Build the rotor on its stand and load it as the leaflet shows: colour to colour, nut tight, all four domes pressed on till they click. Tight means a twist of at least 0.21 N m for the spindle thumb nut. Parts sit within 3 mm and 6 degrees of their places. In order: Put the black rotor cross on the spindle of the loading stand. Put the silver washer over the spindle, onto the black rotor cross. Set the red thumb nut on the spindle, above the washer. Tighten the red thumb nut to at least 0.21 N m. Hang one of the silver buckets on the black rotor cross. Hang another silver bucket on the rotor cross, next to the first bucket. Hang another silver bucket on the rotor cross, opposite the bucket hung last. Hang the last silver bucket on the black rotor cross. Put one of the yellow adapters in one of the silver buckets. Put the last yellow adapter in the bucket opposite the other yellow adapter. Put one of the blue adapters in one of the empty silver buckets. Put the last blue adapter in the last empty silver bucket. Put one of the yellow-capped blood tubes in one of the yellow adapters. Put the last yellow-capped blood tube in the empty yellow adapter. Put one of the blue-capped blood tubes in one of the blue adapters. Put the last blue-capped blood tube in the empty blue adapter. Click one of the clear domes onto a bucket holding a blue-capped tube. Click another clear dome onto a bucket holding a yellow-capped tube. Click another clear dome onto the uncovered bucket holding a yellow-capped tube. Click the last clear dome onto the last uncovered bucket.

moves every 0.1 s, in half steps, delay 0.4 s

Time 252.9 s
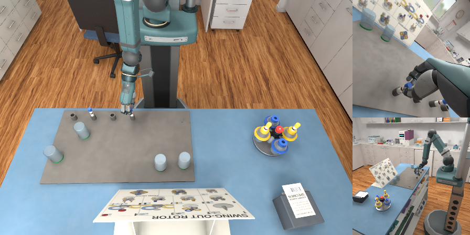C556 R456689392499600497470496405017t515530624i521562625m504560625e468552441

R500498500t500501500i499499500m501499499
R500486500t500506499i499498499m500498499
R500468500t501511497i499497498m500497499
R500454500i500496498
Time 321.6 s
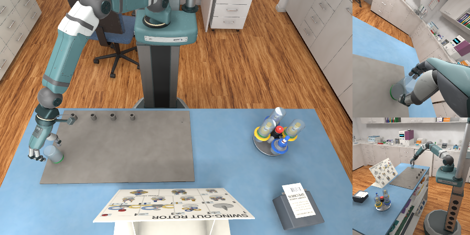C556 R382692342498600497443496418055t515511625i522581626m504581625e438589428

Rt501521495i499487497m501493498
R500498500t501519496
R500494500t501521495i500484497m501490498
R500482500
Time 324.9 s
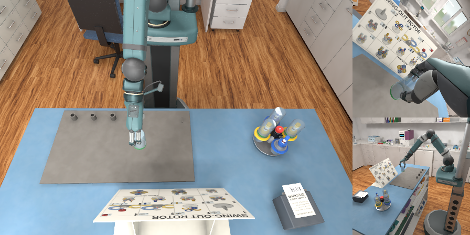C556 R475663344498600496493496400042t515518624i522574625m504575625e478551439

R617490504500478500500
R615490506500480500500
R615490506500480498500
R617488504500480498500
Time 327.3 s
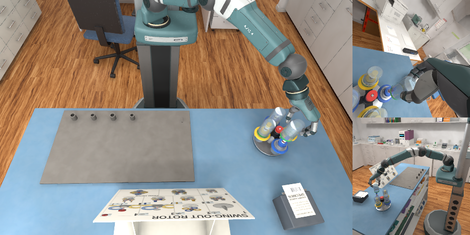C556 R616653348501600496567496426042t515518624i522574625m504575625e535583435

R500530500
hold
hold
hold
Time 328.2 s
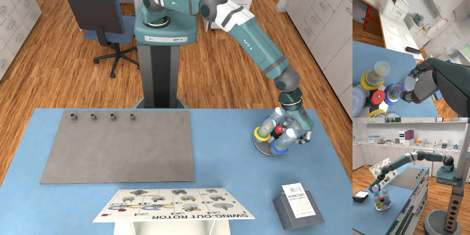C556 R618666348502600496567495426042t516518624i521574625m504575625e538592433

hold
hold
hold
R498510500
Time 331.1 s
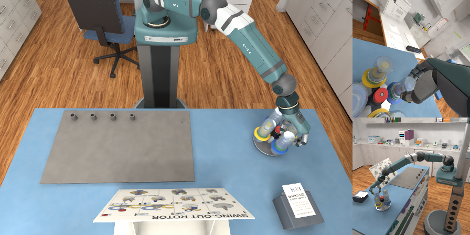C556 R618671348502600496567495426042t515518624i521574625m504575625e538594432

Rt500495500i500505500m500505500
Rt500486500i500515500m500515500
Rt500489500m500511500
Ri500507500
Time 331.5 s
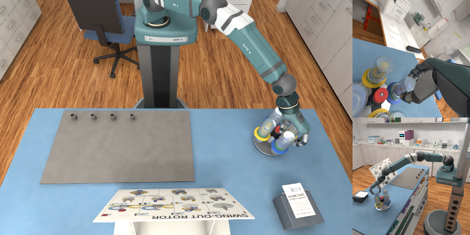C556 R618671348502600496567495426045t515516625i521576625m503577626e538594432

Rt500499500
hold
R500492500
R498466500
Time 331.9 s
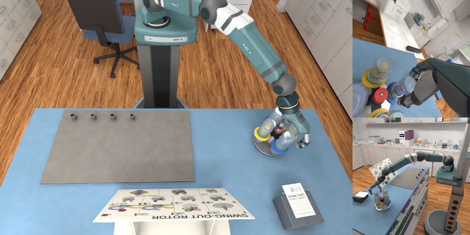C556 R618671348502600495567495426070t515505625i521590625m503589626e538594432

R490436499m501500500
R467420493500504500500
R442420485502508502500
R422432479504512502500
R411444476504514502500
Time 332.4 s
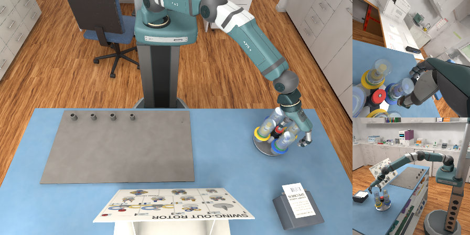C556 R617666348502600495567495426070t515504625i521589625m504590626e538592433

R405454472504516502500
R405462474504516502500
R422476479504514502500
R442486483504510502500
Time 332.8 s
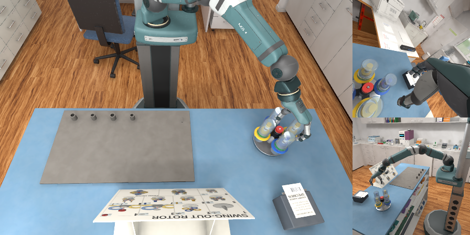C556 R604651345501600497562496422070t515504625i521589625m504590626e531579434

R469494489
hold
hold
hold
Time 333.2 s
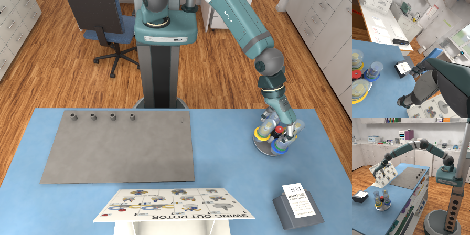C556 R586643340501600499553499415070t515504625i521589625m504590626e522568435

R498500500
hold
hold
hold
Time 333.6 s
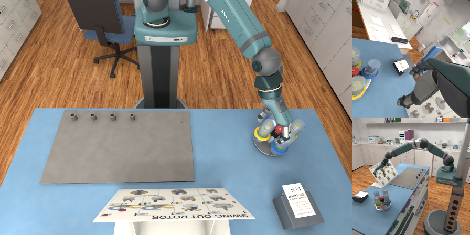C556 R584643339500600500552500415070t515504625i521589625m504590626e521568435

hold
R500500500
hold
hold
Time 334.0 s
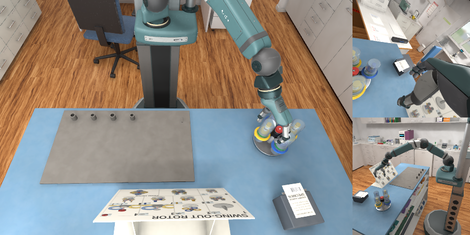C556 R584643339500600500552500415070t515504625i521589625m504590626e521567435

done
